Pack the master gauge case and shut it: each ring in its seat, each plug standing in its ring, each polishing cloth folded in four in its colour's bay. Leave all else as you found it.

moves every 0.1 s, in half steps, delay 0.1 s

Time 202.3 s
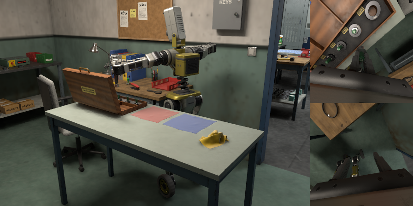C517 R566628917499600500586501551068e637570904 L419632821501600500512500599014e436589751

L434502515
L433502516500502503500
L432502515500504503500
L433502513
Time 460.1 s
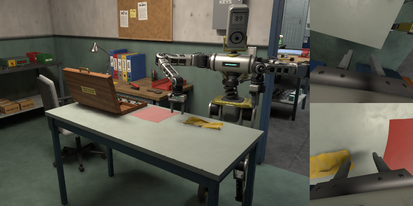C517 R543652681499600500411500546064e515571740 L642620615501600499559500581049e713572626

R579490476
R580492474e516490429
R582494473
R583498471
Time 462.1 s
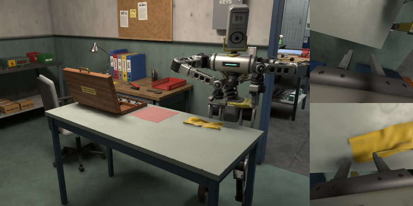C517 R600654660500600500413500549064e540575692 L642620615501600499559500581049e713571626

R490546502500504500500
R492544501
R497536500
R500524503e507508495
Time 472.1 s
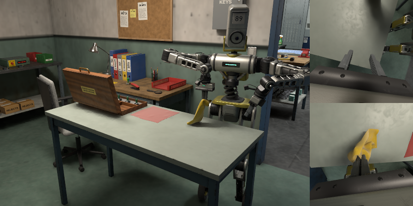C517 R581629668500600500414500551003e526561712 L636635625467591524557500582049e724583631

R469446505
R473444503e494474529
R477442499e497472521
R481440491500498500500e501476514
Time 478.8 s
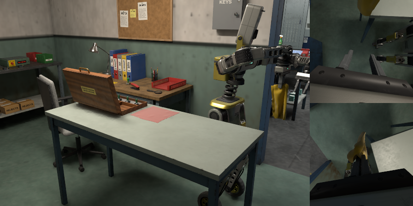C517 R690600644500600500431500428003e626550615 L738619681459585467438500578049e765579773

R498500499 B500500524
B500500517
R498500499 L500500497 B500500509
B498500503
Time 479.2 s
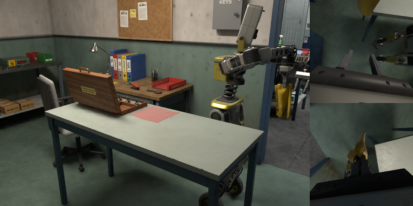C517 R696600647500600500436500423003e632550614 L741619688461585464433500574049e763579779

B493500500
B485500499
B477500500
B469500500
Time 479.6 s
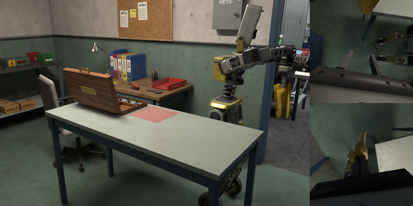C517 R694601649500600500436500423003e630550616 L739619689461585465433500574049e760579781

B461500500
B454500500
B448500500
B443500500
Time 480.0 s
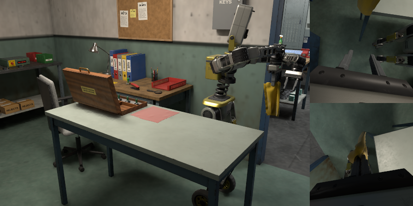C517 R679601661500600500436500423003e613550630 L724619702461585465433500574049e743579795

B439500500
B436500500
B433500500
B431500500
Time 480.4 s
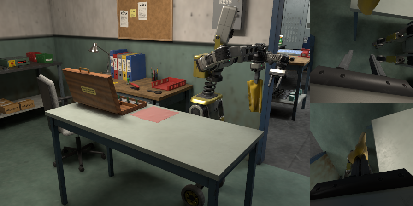C517 R661601677500600500436500423003e597550643 L706619717461585464433500574049e727579808

B430500499
B431500499
B432500500
B434500500
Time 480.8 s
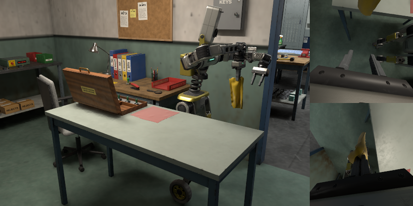C517 R634600699500600500436500424003e567550668 L679619739461585464433500574049e698579832

B438500500
B443500500
B448500500
B453500500
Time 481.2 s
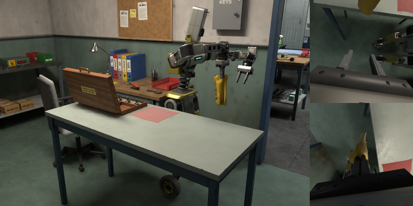C517 R613600716500600500436500424003e547550684 L658619756461585464433500574049e678579849

B459500500
B467500500
B475500500
B483500500
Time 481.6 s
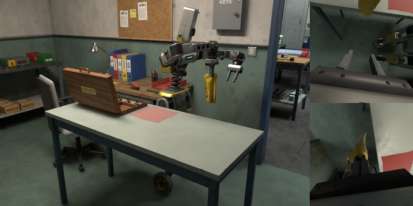C517 R600600727500600500436500424003e535550694 L645618767461585464433500574049e666579859

B491500500
B497500498
B500500493
B501500486
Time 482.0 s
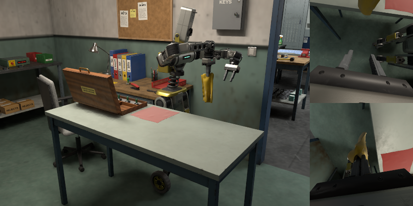C517 R597600729500600500435500424003e533550695 L642619769461585464433500574049e664579860

B500500478
B499500471
R497500500 L498500499 B499500464
B500500457
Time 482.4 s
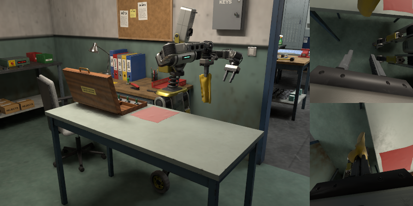C517 R591600725500600500430500429003e522550697 L639619761458585468439500579049e668579849

B500500451
B500500445
L500500500500502500500 B500500440
R498500499 B500500435
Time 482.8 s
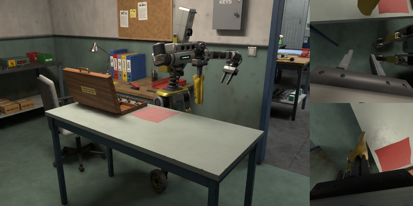C517 R576601719500600500419500441003e503550702 L629619747454585475452500588049e672579828

L498500499 B500500431
B500500427
B500500424
B500500421
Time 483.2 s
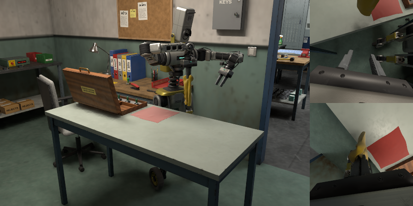C517 R554601714500600500409500459003e479550714 L613619730449585486473500596049e672580799

B500500419
B500500418
B500500418
B500500418
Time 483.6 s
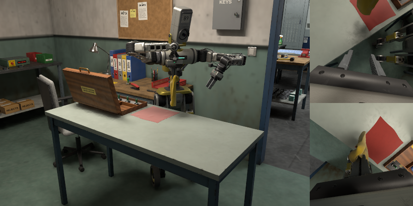C517 R532601715500600500402500480003e461550729 L593619718447585497494500600049e666580776

B500500419
B500500420
B500500423
B500500426
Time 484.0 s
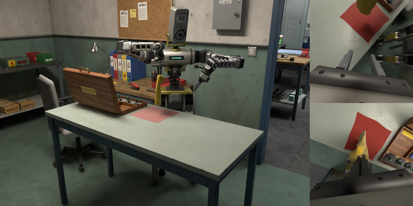C517 R505601722500600500400500508003e439550758 L564619709449585512522500597049e649580741

B500500429
B500500433
B500500438
B500500443
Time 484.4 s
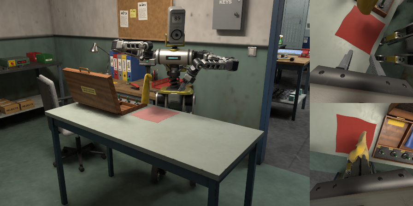C517 R486601733500600500404500529003e430550782 L541619707452585523543500590049e631579721

B500500449
B500500455
B500500462
B500500469
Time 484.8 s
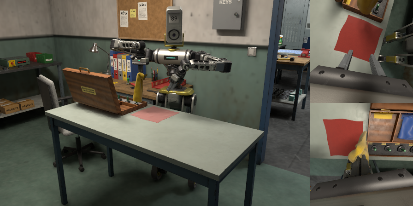C517 R475601743500600500410500543003e426550798 L525619709456585529556500583049e617579710

R501498498 L503500500 B500500475
B500500482
R501500498 L503500500502498501500 B500500490
hold
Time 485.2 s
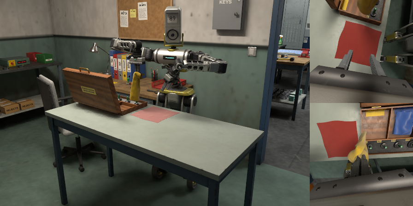C517 R470600748500600500413500549003e426550805 L518619711458585532561500579049e611580706

L501500498500500500500
hold
hold
hold
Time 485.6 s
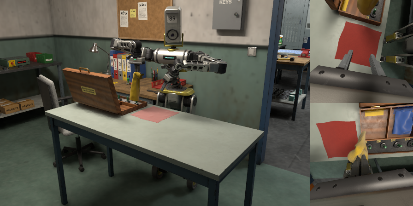C517 R470600748500600500413500550003e426550805 L518619711458585533561500579049e612580706

hold
hold
R500500494498500496500
R498500487494502492500
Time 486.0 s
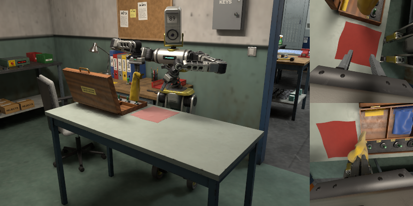C517 R470600748500600500413500550003e426550805 L518619711458585533561500579049e612580706

R496500480492504488500
R497502476490504487500
R497504473489504485500
R497504473490504484500
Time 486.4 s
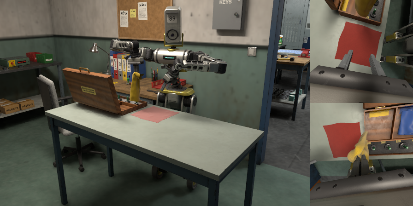C517 R470601743509599493415512551003e424553807 L518619711458585533561500579049e612580706

R495504472489504482500
R495504472489504482500
R495504472487504484500
R495504472489504485500
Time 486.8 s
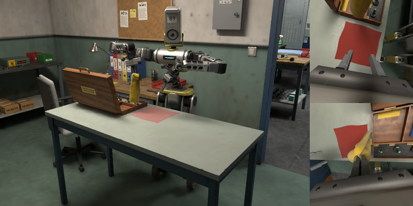C517 R469602737522596485419527552003e422558809 L518619711458585533561500579049e612580706

R494504474490502484500
R495502475489504482500
R495502475489504482500
R497502473487504484500
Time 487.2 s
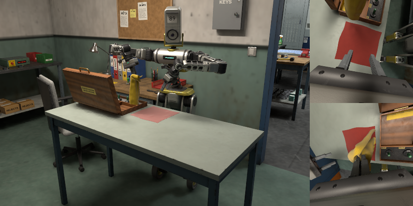C517 R467602731533591476425541552003e421562810 L518619711458585533561500579049e612580706

R498502475489504485500
R497502479492502488500
R496500483495502490500
R498500487495502493500
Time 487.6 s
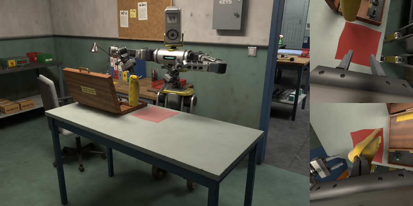C517 R467603726542586470431552550003e420565810 L518619711458585533561500579049e612580706

hold
R500500500498500499500
R500500500
hold
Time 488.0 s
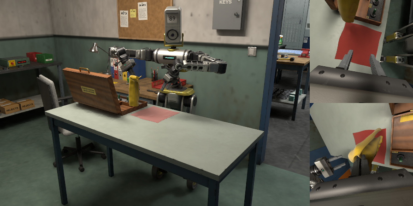C517 R467603725544584468432554549003e420566811 L518619711458585533561500579049e612580706

hold
hold
hold
hold
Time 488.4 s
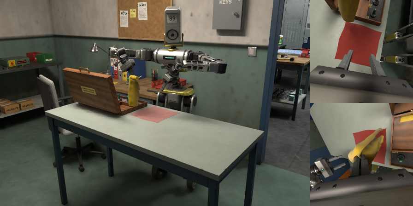C517 R467603725544584468432554549003e420566810 L518619711458585533561500579049e612580706

hold
hold
hold
hold
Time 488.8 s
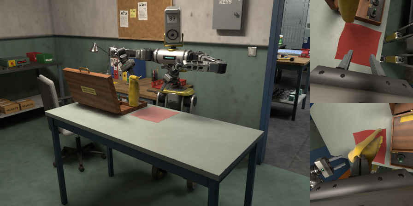C517 R467603725544584468432554549003e420566810 L518619711458585533561500579049e612580706

hold
hold
hold
R500508500503500503500
R500518500505500507500e504492493
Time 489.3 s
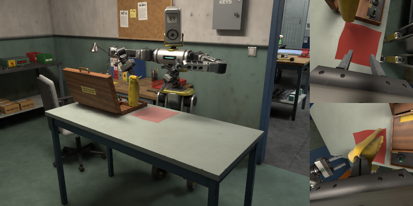C517 R467604725543585468432553550003e420566810 L518619711458585533561500579049e612580706

R500528500508502509500e506490487
R500532500510502513500
R496536502511500515500
R493536505511500515500
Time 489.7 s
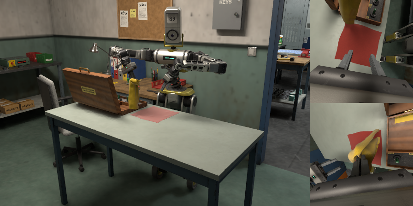C517 R467609725536589473428545553003e421565808 L518619711458585533561500579049e612580706

R485534511511500515500
R477526517510502513500
R473518522509502511500
R471510525508500509500
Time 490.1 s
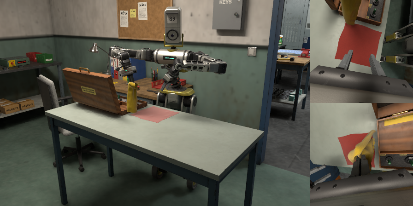C517 R463616728526594480425533557003e422565805 L518619711458585533561500579049e612580706

R468508525508500509500
R468508525506502511500
R468510525506502511500
R466510524508500509500
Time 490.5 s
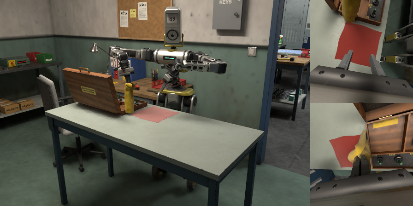C517 R455618734518597486423523559003e420564810 L518619711458585533561500579049e612580706

R468514525509500508500e495494515
R468518525506502508500
R471520525505502507500
R473524522506500505500
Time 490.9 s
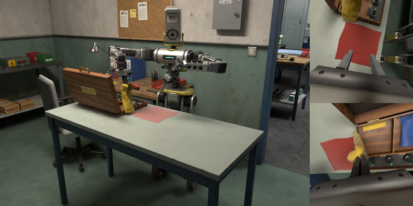C517 R448622739512599490422516561003e419564813 L518619711458585533561500579049e612579706

R475524520505500504500
R476522519503502505500
R475522520503502505500
R475526520
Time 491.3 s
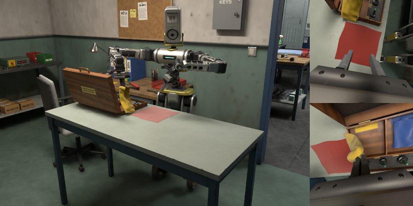C517 R442627744509599493422511562003e418566817 L518619711458585533561500579049e612579706

R476526519503500503500
R477524517503500505500
R476524516
R477528517502502501500
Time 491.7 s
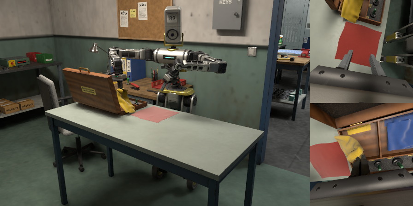C517 R437633748506600495422508562003e417569820 L518619710458585533561500579049e612579706

R474528517503502503500
R474526517
R476528516502500501500
R477530514502500504500
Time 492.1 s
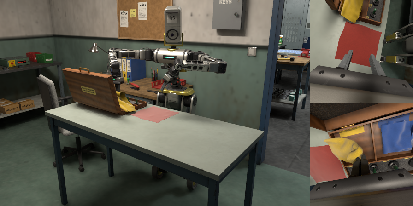C517 R432639751505600497422506562003e417571823 L518619711458585533561500579049e612579706

R478528516502500504500e499504507
R481526516503500503500e499502507
R481522516505500504500e500502503
R483520514503500505500
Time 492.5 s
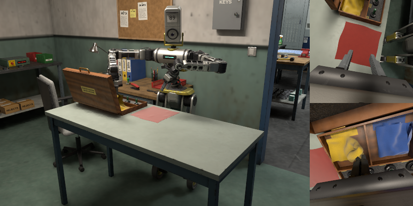C517 R427645755502600499422502562003e417572825 L518619711458585533561500579049e612579706

R485514511502500504500
R489510509
R493506505502500501500
R499502502
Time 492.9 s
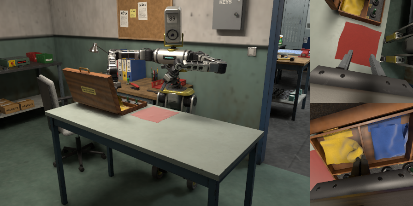C517 R424647757500600500422500562003e417573826 L518619711458585533561500579049e612580706

hold
hold
R496498507
R491498516
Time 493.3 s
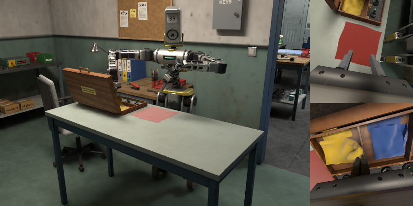C517 R424647757500600500422500562003e416573826 L518619711458585533561500579049e612580706

R489498519
R490500518
R494500510
hold
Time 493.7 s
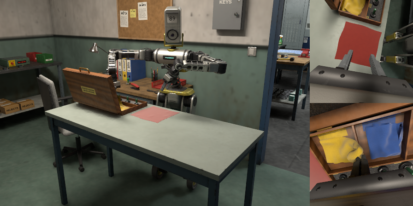C517 R422647761500600500422500562003e416573830 L518619711458585533561500579049e612580706

hold
hold
R507502495500498503500
R512504489502498504500
R515504486505500507500
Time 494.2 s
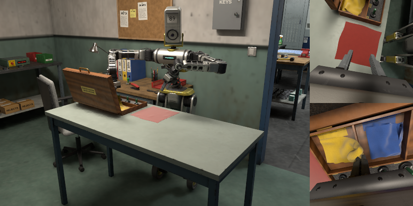C517 R424647760498600501421498562003e416573828 L518619711458585533561500579049e612580706

R516506485506500508500
R520508480506500508500
R522508477506500508500
R524508478505500507500
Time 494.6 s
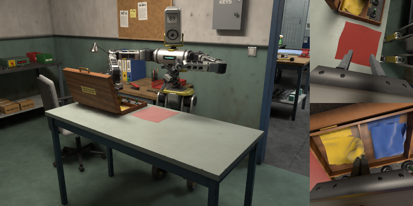C517 R428649756492600505422491561003e417573820 L518619711458585533561500579049e612580706

R523510483505500507500
R521510481503500505500
R521510479505500504500e509498462
R521510479503500503500e511498459
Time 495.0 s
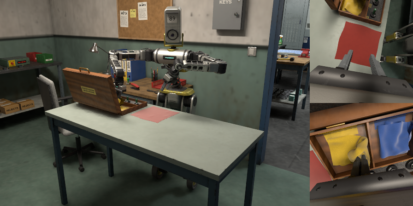C517 R433651751488599509422485561003e419573812 L518619711458585532561500579049e612579706

R521512479
R520514480
R518516482
R516520485497500497500
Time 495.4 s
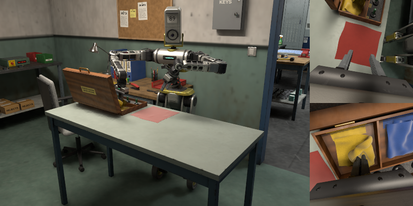C517 R437654747488599509422485561003e421574805 L518619711458585533561500579049e612580706

R513520488495500496500
R508518491497500495500
R507514492497500495500
R504506495497500497500
